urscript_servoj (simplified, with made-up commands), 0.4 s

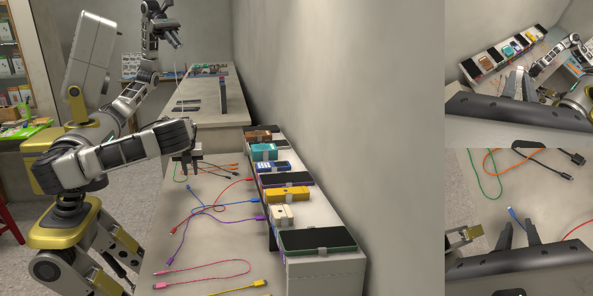R joints 103 -2 -102 96 100 -59 7, 337 152 85, 1 30 -95, 100 -2 0, 27. L joints 131 64 -52 80 120 -115 -1, 317 330 534, 51 -57 -65, -75 -67 -1, 15. Torso joints 329. Base. Camera 472 -953 610, -1 93 -37, 100 -1 -6
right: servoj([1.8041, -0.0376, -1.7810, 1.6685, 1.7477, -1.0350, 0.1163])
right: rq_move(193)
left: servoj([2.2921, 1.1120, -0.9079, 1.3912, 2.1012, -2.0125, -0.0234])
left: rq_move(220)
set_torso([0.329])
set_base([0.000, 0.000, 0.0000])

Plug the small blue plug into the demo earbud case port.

right: servoj([1.7257, -0.1388, -1.8036, 1.5729, 1.7676, -1.0557, -0.1556])
left: servoj([2.2866, 1.1182, -0.9074, 1.4000, 2.1042, -2.0077, -0.0232])
left: rq_move(255)
set_torso([0.331])
